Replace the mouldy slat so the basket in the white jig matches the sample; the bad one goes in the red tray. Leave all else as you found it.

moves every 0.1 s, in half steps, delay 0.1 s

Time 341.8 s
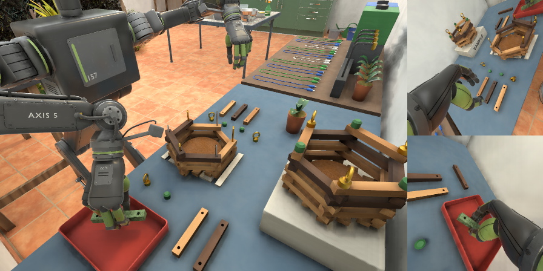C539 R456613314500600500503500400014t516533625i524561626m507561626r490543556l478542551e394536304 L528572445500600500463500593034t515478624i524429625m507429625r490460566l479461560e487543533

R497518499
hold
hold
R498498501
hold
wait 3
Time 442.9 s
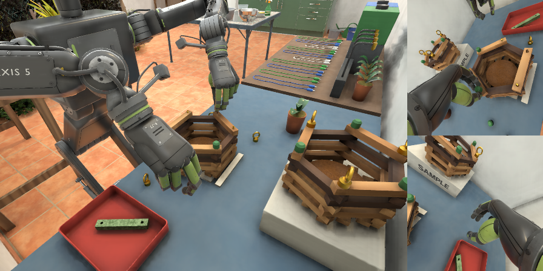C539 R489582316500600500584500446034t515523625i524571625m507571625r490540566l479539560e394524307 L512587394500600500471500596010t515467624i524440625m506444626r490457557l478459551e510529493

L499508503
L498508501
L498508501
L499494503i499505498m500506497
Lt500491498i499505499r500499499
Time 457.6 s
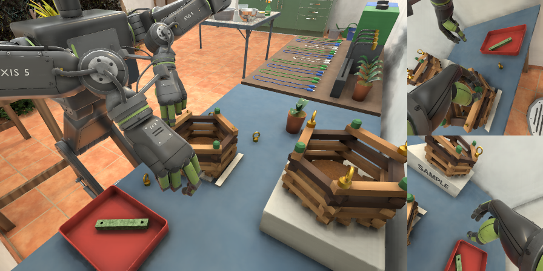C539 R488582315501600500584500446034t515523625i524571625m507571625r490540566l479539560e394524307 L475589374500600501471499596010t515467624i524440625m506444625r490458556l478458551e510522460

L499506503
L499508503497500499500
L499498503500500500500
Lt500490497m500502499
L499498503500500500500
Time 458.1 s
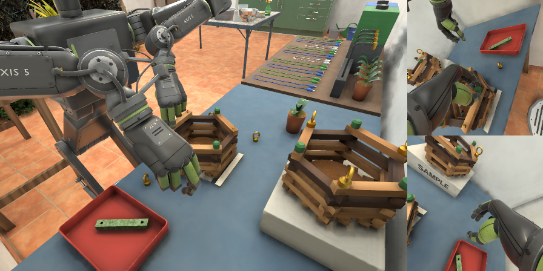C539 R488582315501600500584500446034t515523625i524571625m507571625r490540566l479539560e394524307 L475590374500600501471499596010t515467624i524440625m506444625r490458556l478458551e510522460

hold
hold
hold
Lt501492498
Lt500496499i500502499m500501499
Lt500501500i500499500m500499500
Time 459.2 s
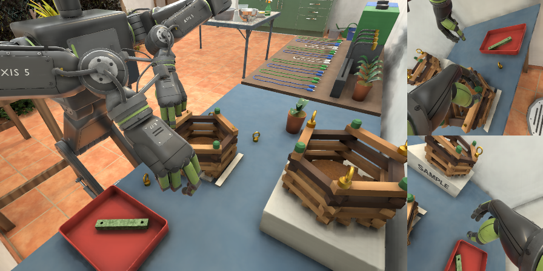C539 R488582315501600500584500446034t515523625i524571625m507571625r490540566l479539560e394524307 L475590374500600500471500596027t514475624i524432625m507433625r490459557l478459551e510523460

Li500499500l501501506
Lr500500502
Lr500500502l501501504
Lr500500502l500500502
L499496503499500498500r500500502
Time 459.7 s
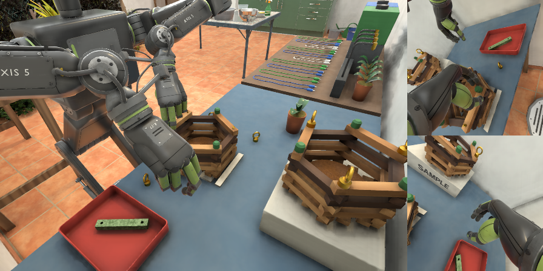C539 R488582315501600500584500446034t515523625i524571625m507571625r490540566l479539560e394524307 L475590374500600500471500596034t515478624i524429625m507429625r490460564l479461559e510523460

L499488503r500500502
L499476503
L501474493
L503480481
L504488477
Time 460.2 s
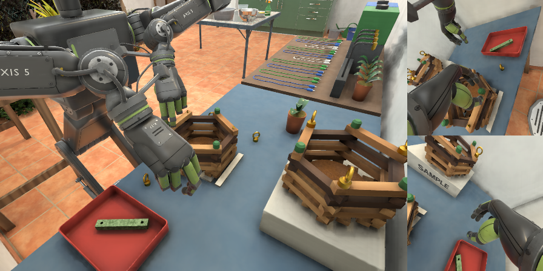C539 R488582316501600500584500446034t515523625i524571625m507571625r490540566l479539560e394524307 L475585372501600500471500596034t515478624i524429625m507429625r490460566l479461560e509520459

L503496475
L502502484
L498506496
L499508503
L500510504
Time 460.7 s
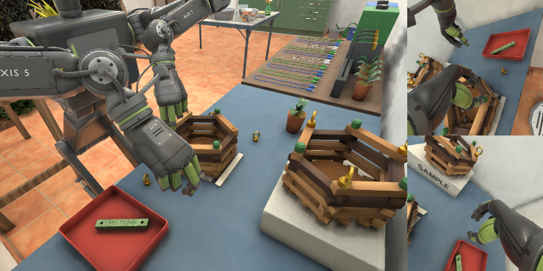C539 R488582315501600500584500446034t515523625i524571625m507571625r490540566l479539560e394524307 L476586368500600500471500596034t515478624i524429625m507429625r490460566l479461560e509521456

L500514504
L501516502
L500512500
L501514502
L500514504
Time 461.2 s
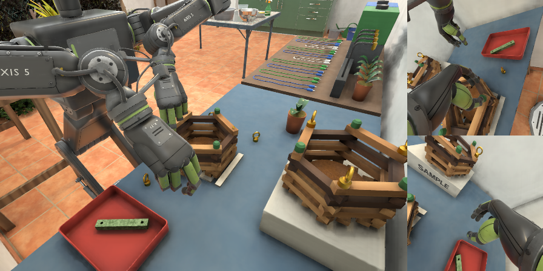C539 R488582316501600500584500446034t515523625i524571625m507571625r490540566l478539560e394524307 L476588368500600500471500596036t514480624i524429625m507429625r490460566l479461560e509522455

Lt501497500
L502506504
L502496504
L501488502t501499501
L499480503e496486506
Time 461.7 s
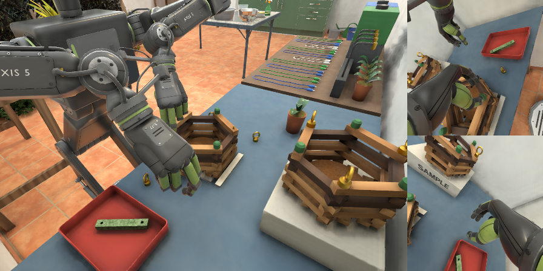C539 R489583315500600500584500446034t515523625i524571625m507571625r490540566l479539560e394524307 L476587368500600501471499596034t515478624i524429625m507429625r490460566l479461560e509522456

L499482503
L497490503
Lt500501499
hold
Lt500501500
R491502510500496500500 L512496508
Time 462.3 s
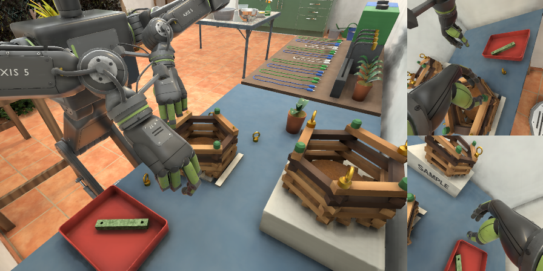C539 R488582315501600500584500446034t515523625i524571625m507571625r490540566l479539560e394524307 L476585368501600500471500596034t515478624i524429625m507429625r490460566l479461560e509520456

R480510521500492500500 L528494517498498501500
R464520538500486500500 L551490529498496501500
R449530555500480500500 L572486540500494500500
R437536564500476500500e459514489 L590484546500494500500e507506577
R431542569500474500500e458514491 L597482549500494500500
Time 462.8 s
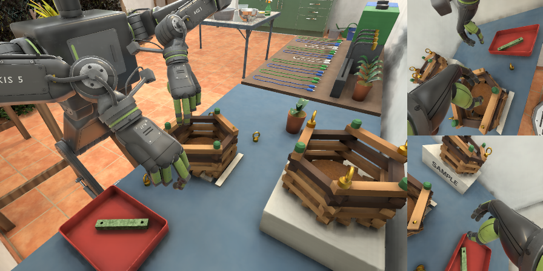C539 R479588325501600500590499457034t515523625i524571625m507571625r490540566l479539560e385528304 L489582375500600500468500595034t515478625i524429625m507429625r490460566l479461560e511522471

R428544572500472500500 L596482550500492500500
R428544572501472502500 L588486546500494500500
R436540565501474502500 L567496533499496498500
R445536555501478502500 L538508519
R462534535501486502500 L516510508502498499500
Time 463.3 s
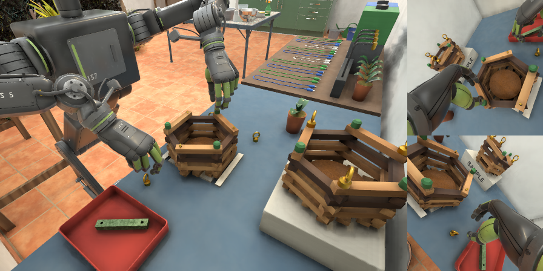C539 R461600343500600500598499481034t515523625i524571625m507571625r490540566l479539560e376535302 L512580386500600499463501593034t515478625i524429625m507429625r490460566l479461560e511526486

R483532516500494500500
R494522507
hold
hold
hold
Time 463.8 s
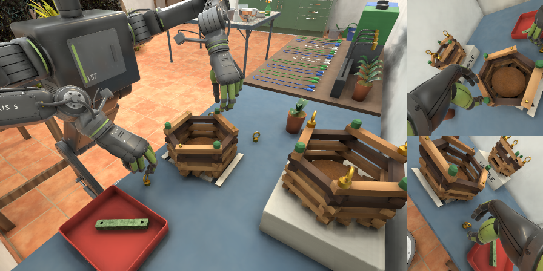C539 R457606346500600500599500485034t515523625i524571625m507571625r490540566l479539560e376537302 L513581387501600500462500593034t515478625i524429625m507429625r490460566l479461560e511526486

hold
hold
R498498501
R498498501
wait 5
L498498501
hold
hold
R507514497e513500501
R515530494
R511540495500498500500
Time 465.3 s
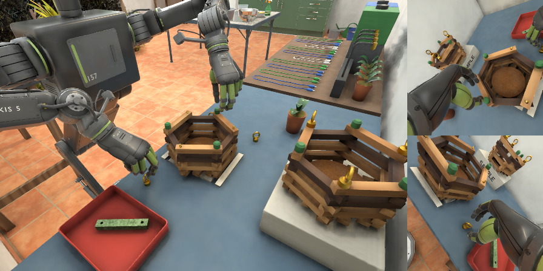C539 R459610345500600500599500485034t515523625i524571625m507571625r490540566l479539560e378538302 L513581387501600500462500593034t515478625i524429625m507429625r490460566l479461560e511527486

R503542501t500507499i500496500m500496500
R499540503
R498532501i500495500m500495500
R498516501t500504500i500495500m500495500
Ri500496500m500495500
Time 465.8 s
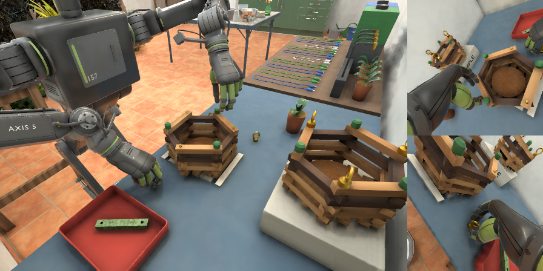C539 R460619345500600500599500486021t515530624i524565625m507566625r490540566l479539560e381544301 L513581387501600500462500593034t515478625i524429625m507429625r490460566l479461560e511526486

Rt500503500i500495500m500495500
R498498501t500504500i500495500m500495500
Rt500504500i500495500m500495500
Rt500499500i500500499m500495500
Rm500495500
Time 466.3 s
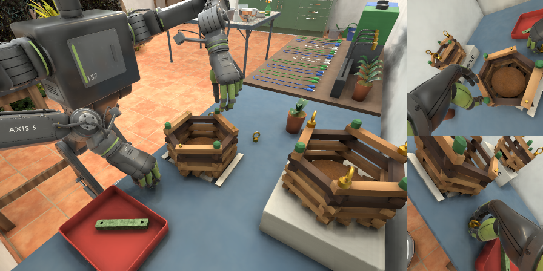C539 R460619345500600500599500486012t514532625i524561626m507558625r490540566l479539560e380544301 L513581387501600500462500593034t515478625i524429625m507429625r490460566l479461560e511526486

Ri500501500m500497500
Rt501507498i500497500m499500499
Rt501511497i499494499m499498498r500500497l500500498
R499498503l501500497
Rt501506499m500499500r500500497
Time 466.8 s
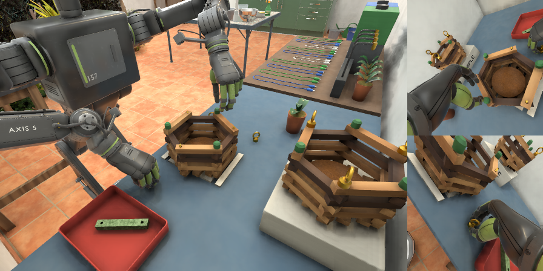C539 R460619345500600500599500486008t514535623i524561626m506554624r490540564l479539558e380544301 L513581387501600500462500593034t515478625i524429625m507429625r490460566l479461560e511526486

Rt502504499r500500497l501501498
Rt502505499r500500497l500500498
Rr500500497l500500498
Rr500500497l500500498
Rr500501498l500501498
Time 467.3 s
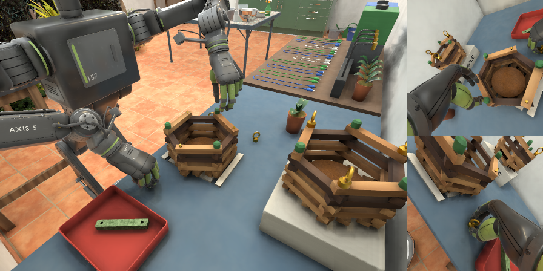C539 R460619345500600500599500486008t514535624i524561626m506554624r490540559l479540554e381544301 L513581387501600500462500593034t515478625i524429625m507429625r490460566l479461560e511526486

Rt501504499i499496499
Rt500501500i500499500r500500501l500500501
Rt500499500i500501500m500501500
Rt500497500i500503500m500504500
Rt500495500i500505500m500506500
Rt501493500i500507500m500511501r500500502l500500502
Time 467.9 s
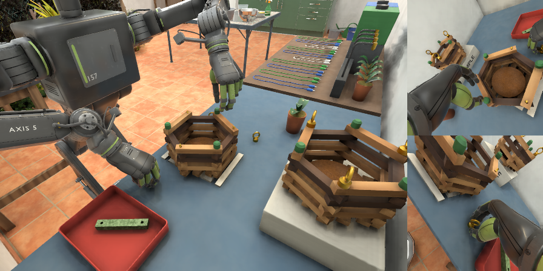C539 R460619345500600500599500486015t514531624i524564626m506558624r490540560l478540554e381544301 L513581387501600500462500593034t515478625i524429625m507429625r490460566l479461560e511526486

Rt501495500i500506500
Ri500505499r500500502l500500502
Rr500500502l500500502
Ri500499500r500500502
Ri500497500m500501500r500500502
R500498504r500500502l500500501
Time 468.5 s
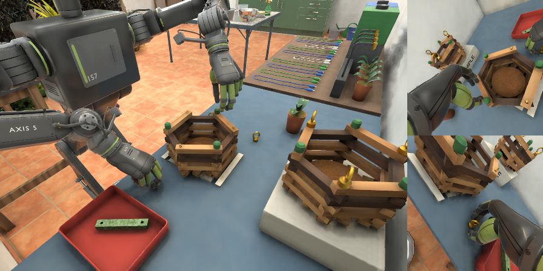C539 R460619345500600500599500486027t515526624i524570625m506567625r490540564l478540558e381544301 L513581387501600500462500593034t515478625i524429625m507429625r490460566l479461560e511526486

R499498509t500504500i500496500m500495500r500500502l501499502
Rm500495500
R500498504t500504500i500497500m500495500
Rt500503500i500496500m500495500
Rt500503500m500495500
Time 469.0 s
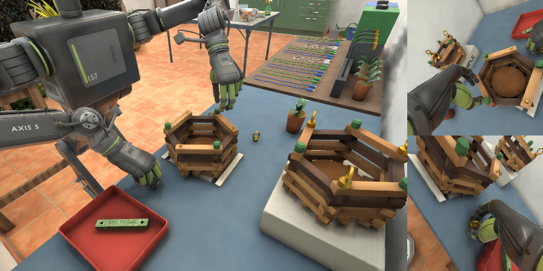C539 R460619346500600500599500486018t515530624i524564625m506562625r490540566l479539560e382544302 L513581387501600500462500593034t515478625i524429625m507429625r490460566l479461560e511526486

Rt500503500i500496500m500495500
Rt500499500i500496500m500500499
Ri500496500m500500499
Ri500496500
Ri500495500
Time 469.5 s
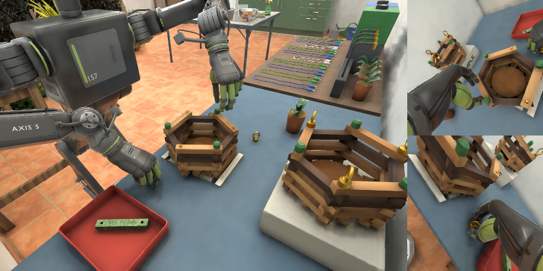C539 R460619346500600500599500486014t515530624i524559625m506559625r490540566l479539560e382544302 L513581387501600500462500593034t515478625i524429625m507429625r490460566l479461560e511526486

Rt500505499i499500500m500499500
Rt501509498i499499499m500497499r500500497l500500497
hold
Ri499497499m500496499r500500497
Rr500500497l501500498
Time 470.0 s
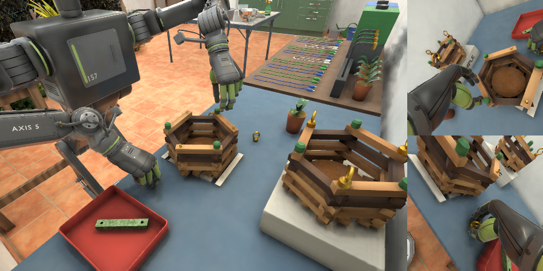C539 R460619346500600500599500486011t516533624i524558625m506559625r491540563l479539557e382544302 L513581387501600500462500593034t515478625i524429625m507429625r490460566l479461560e511526486

Rt500506499l501501498
Ri500497499r500500497l500501498
R498496501r499500497l500500498
R498480501
R499462503m500496498r500501498l500501498e494476500
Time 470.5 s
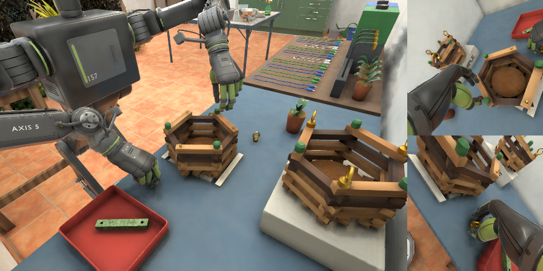C539 R460619346500600500599500486011t516532624i524558625m506559625r490540559l479540554e381543302 L513581387501600500462500593034t515478625i524429625m507429625r490460566l479461560e511527486

R499450503e492466501
R501444502
R506434504500494500500t499506498r499502499
R513424506500486500500
R522414506500480500500
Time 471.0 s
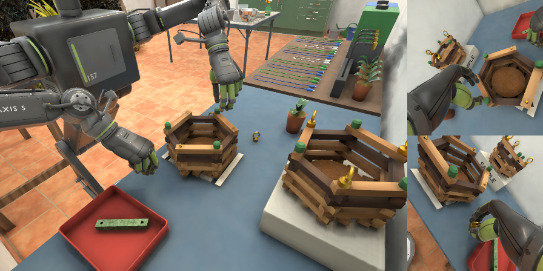C539 R461603347500600500599500489011t515532624i524557625m506558625r490542557l479541552e378534303 L513581387501600500462500593034t515478625i524429625m507429625r490460566l479461560e511526486

R534410510501476502500e509446511
R557422518501472502500e541448516
R577444525500472500500e568464518
R581468525500476500500e574478518
R572486523500482500500t500508498
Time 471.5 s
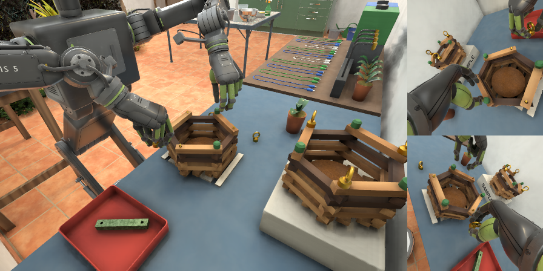C539 R476584351500600500599500513011t515532624i524557625m506559625r490543557l478541552e391522307 L513581387501600500462500593034t515478625i524429625m507429625r490460566l479461560e511526486

R545502514500488500500t501509498m500495498l500500499
R518516508i499497499r500501499
R503512503501498497500t500507498i499498499l500501499
Rt500505498m499496498
Rl501500500
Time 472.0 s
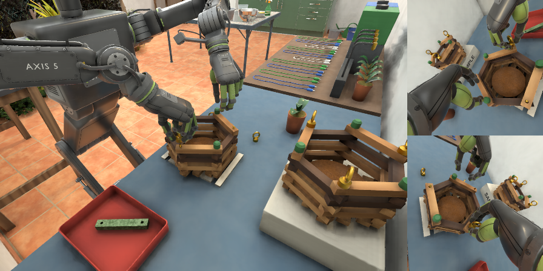C539 R485586354500600500598500521011t515533624i523558625m506559625r490543556l478542551e397524308 L513581387501600500462500593034t515478625i524429625m507429625r490460566l479461560e511526486

Ri500498500r500499501
Rl501499501
hold
R498498501
hold
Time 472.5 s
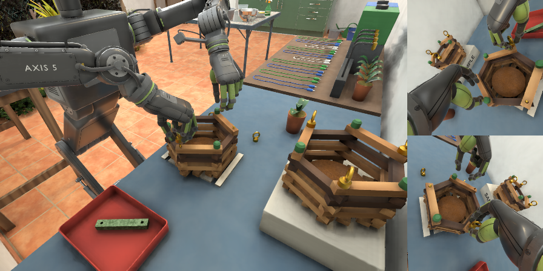C539 R485586354500600500598500521011t515532624i524557625m506558625r490542557l479541552e397524308 L513581387500600500462500593034t515478625i524429625m507429625r490460566l479461560e511526486

hold
R500500500
R500504500
R499508498500502500500
R499508498
R500508500
R500508500
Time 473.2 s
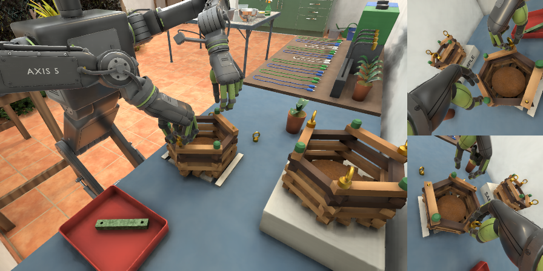C539 R485588353500600500598500520011t515532624i524557625m506558625r490542557l479541552e398525308 L513581387501600500462500593034t515478625i524429625m507429625r490460566l479461560e511526486

R498508501
R498508501t499506499
R498508501
R498498501
Rt499508498i500498499
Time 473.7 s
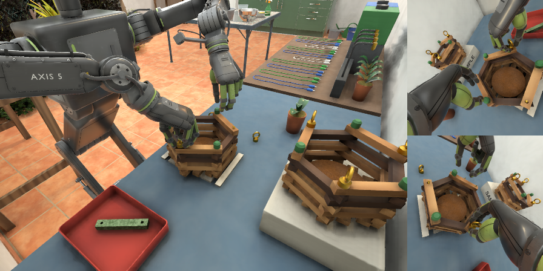C539 R485590353500600500598500520011t515532624i523557625m506558624r490542557l479541552e398526308 L513581387501600500462500593034t515478625i524429625m507429625r490460566l479461560e511526486

Rr500501499l500501499
hold
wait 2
Rt499507498 L498500501
Rt500503499i500499500m500498499 L498510501
Rt500499500i500501500m500501500 L499520503
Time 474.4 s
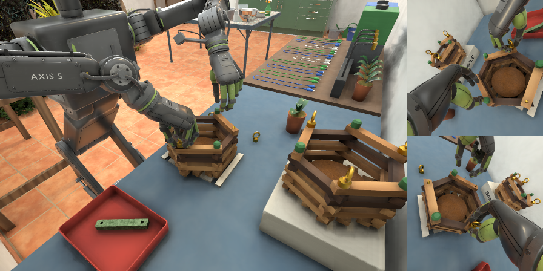C539 R485590353500600500598500520011t515532624i524557625m506558625r490543556l478542551e398526308 L513582387501600500462500593034t515478625i524429625m507429625r490460566l479461560e511527486

Rt500498500i500502500m500502500 L499522503
R498496501t500496500i500505500m500504500 L496516502
R497488499499498503500t500490500i500512500m500511500r500499502l500499502 L496512502
R497480499496498510500i500511500r500499503l501498503 L498512501
R502480499492494527500t500496500i500508500m501507500r500498506l501498506 Lt500499500
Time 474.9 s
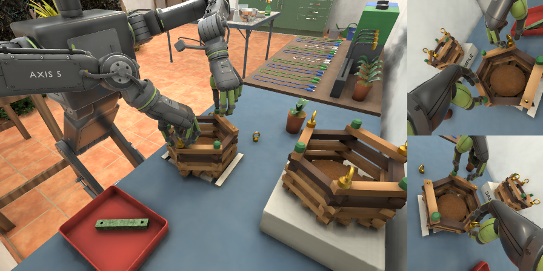C539 R485587353497600499598504521031t515523624i524568625m506568625r490542558l478541553e399524309 L513586387501600500462500593035t514479624i524429625m507429625r490460566l479461560e512529486

R509484501489492541500r500499504
R510488504491492541500r500501503l500500503
R507490506493492531500t500507500i500496500m500496500r500499504l500500503 Lt502498500
R501494502496496517500t500506500
Rt500505500i500496500 Lt502496500
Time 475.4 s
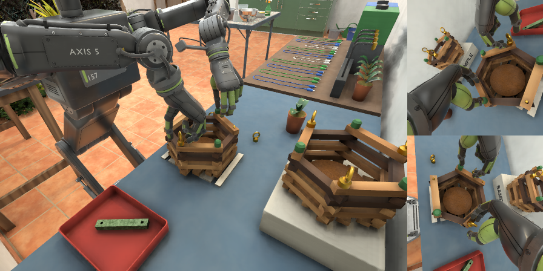C539 R486585353468594490590534526026t515527624i524568625m506568625r490540565l479539559e413520316 L514586387500600500462500593036t514480624i524429625m507429625r490460566l479461560e512529485

Rt500504500i500496500m500496500
R497498499500500500500t500504500i500496500 Lt503496500
Rt500504500i500496500m500496500 L498510501498500501500t503496500
Rt500504500i500496500m500496500 Lt503496500
Rt500504500i500496500m500496500
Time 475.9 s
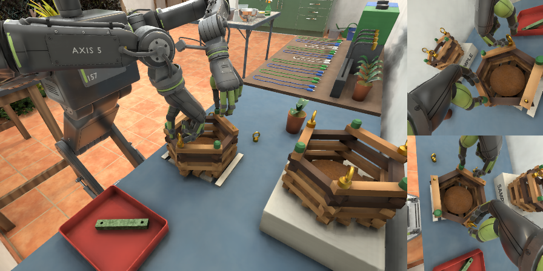C539 R486585353467594490590534526014t515533624i524562625m506562625r490540566l479539560e413520316 L513586387500600500463500593035t515478624i524429625m507429625r490460566l479461560e512529486

Rt500504500i500495500m500496500 Lt502496500
Rt500504500i500495500m500496500
Rt499504500i500495500m500496500
Rt499505500i500495500m500496500
Rt500501500i499499500m500501500
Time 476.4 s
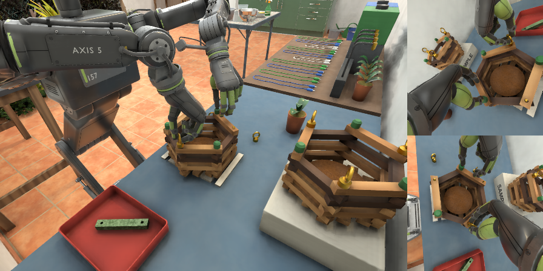C539 R486584353467594490590534526005t515537625i524556626m506557625r490540566l479539560e413520316 L513586387500600500463500593034t515478625i524429625m507429625r490460566l479461560e512529486

Rt501507497i499497498m500498498r500500499l500500499
Rt502514494i498494497m499495497r500500497l500500497
Rt502518493i498492497m499493497l501500497
Rt502516494i498492497r500500497 Lt502496499
Rr500500497l501501498
Rm500493497l500500498
Rr500500497l500500498
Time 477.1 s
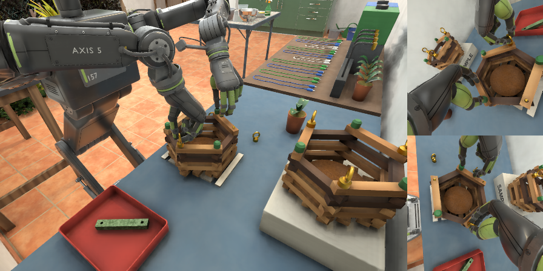C539 R486585353467594490590534526002t515539624i523555625m506556624r490540561l479540556e413520316 L513586387500600500463500593034t515478624i524429625m507429625r490460566l479461560e512529486

Rl500500498 Lt501495500
Rt501515494r500501497l500501498
hold
Rl500501498
Rr500501499
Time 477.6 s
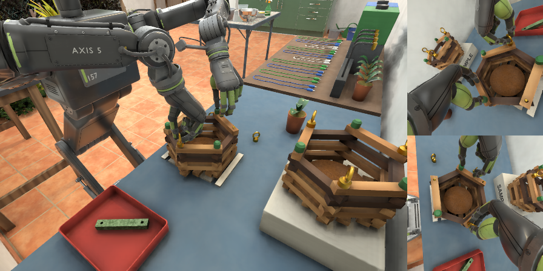C539 R486585353468594490590534526001t515539624i523555625m506556624r490541558l478541552e413520316 L513586387500600500463500593034t515478624i524429625m507429625r490460566l479461560e512529486

R497498499500504500500 Lt502495500
R499498498500526500500
R498498496500552500500r499501499l500501499e501474513
R498498494498578501500
R495500493498598501500
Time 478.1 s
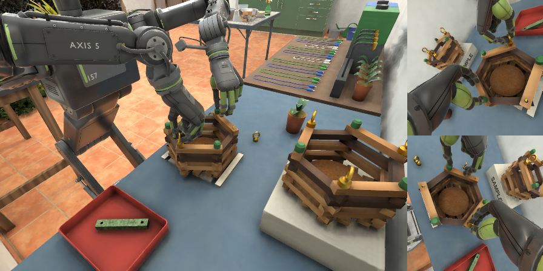C539 R486585353467594503594534491001t515539624i523554625m506556624r490542556l478542551e413515318 L513586387500600500463500593034t515478625i524429625m507429625r490460566l479461560e512529486

R495498493500606500500e509460529
R493498494500608500500e516460534
R493498494498608501500e521466537
R492498497501606502500e523474536
R492498497500588500500 Lt501495500
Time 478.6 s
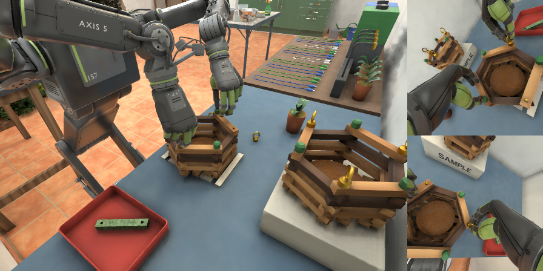C539 R485585353485594530542534416001t515539624i523554625m506556624r490542556l478542551e416506327 L513586387500600500463500593034t516477625i524429625m507429625r490460566l479461560e512529486

R495498498500564500500t501511496i499495498m499494497r500501500
R496498500500536500500t500504499i500498500m500498500r500501500
R497498499t500499500i500501500m500501500r500499500
Rt500497500i500503500m500503500r500499500
R497498499501500502500t500495500i500505500m500505500 Lt500496499
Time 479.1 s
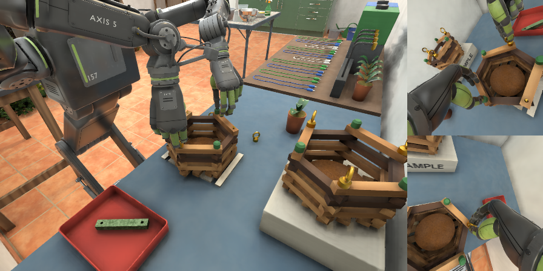C539 R485585353495594533515534407005t515537624i523556625m506558625r490542556l478542551e418505329 L513586387500600500463500593033t515477625i524429625m507429625r490460566l479461560e512529486

Rt500482500i500518500m500518500r500499504l500498503
Rt500479500i500521500m500520500l500499503
Rr500499507l501498506
Rt500492500m500506500l501500504
Rr500500504l500500503
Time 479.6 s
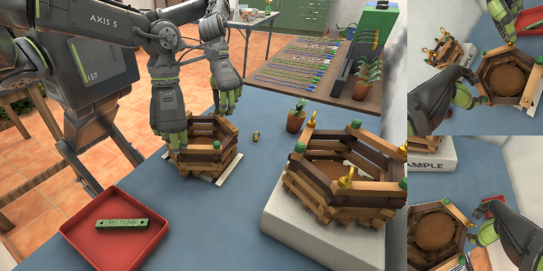C539 R485584353494594533514534407048t515516624i523578625m506579625r490540563l478540556e418505330 L513586387500600500463500593033t515477624i524429625m507429625r490460566l479461560e512529486

Ri500501500r500500502l500500502
Rr500500502
R500500500500496500500
R502502499500472500500l501499501
R503502501502444499500e489510483
R503500501502418499500
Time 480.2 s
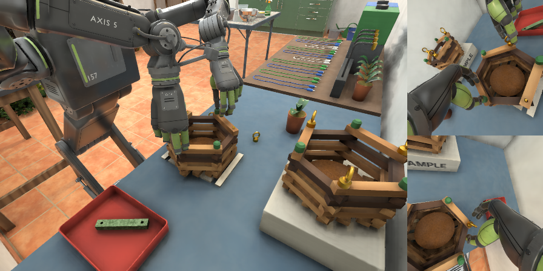C539 R486585353489594532528534410050t515514624i523579625m506579625r490540566l479539559e417506328 L513586387500600500463500593033t515477624i524429625m507429625r490460566l479461560e512529486

R503498503502396499500e478524468
R502500506502386499500
R502500506500384500500 Lt501497499
R500498506500384500500e491538471 L498512501t501497500
R499498507502384499500
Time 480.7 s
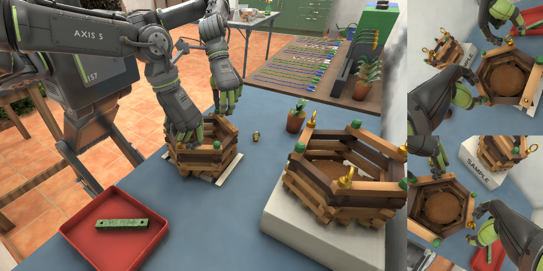C539 R486585353467594508591534476050t515514624i523579625m506579625r490540566l479539559e413515319 L513586387500600500463500593034t515478624i524429625m507429625r490460566l479461560e512529486

R497498508502384499500
R496500506500384500500t500505500i500496500m500496500e510544487
R495498504500384500500
R493498505501382502500t500505500i500496500m500496500e522538500
R493500503503384501500t500504500i500496500m500496500e526532507
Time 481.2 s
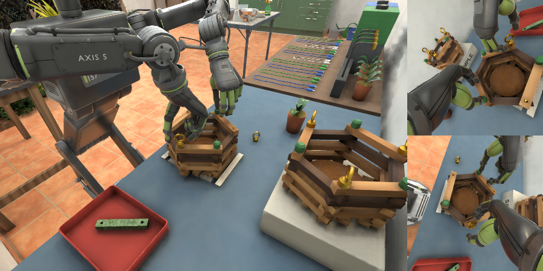C539 R486585354478594474562534570043t515518624i523575625m506576625r490540566l479539559e417527316 L513586387500600500463500593034t515478624i524429625m507429625r490460566l479461560e512529486

R492500501502386499500t500504500i500496500m500496500e528526510
R494498500500406500500t500504500i500496500m500496500e523522510
R496498500500430500500t500504500i500496500m500496500 Lt502496500
R496500500500462500500t500504500i500496500m500496500
R497500499500488500500t500504500i500496500m500496500
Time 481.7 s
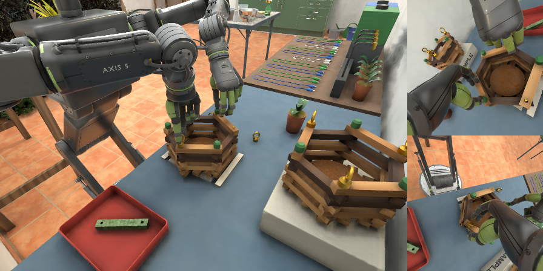C539 R485585354505594466487534593031t515524624i523569625m506570625r490540566l479539559e422532318 L513586387500600500463500593034t515478624i524429625m507429625r490460566l479461560e512529486

Rt500504500i500496500m500496500
Rt500504500i500496500m500496500
R497498499t500504500i500496500m500496500
Rt500504500i500496500m500496500 Lt502497500
Rt500504500i500496500m500496500
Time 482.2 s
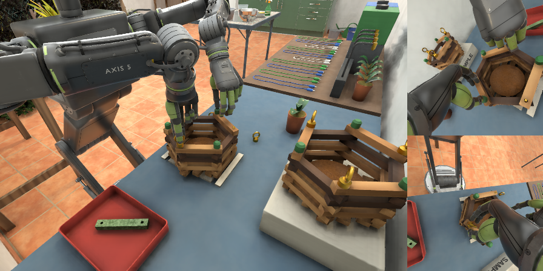C539 R485585354506594466485534593018t515530624i523563625m506563625r490540566l479539559e422532318 L513586387500600500463500593033t515477624i524429625m507429625r490460566l479461560e512529486

Rt500505500i500496500m500496500
Rt500505500i500496500m500496500
Rt500505500i500496500m500496500
Rt500505500i500496500m500496500 Lt502497500
Rt500501500i500496500m500496500
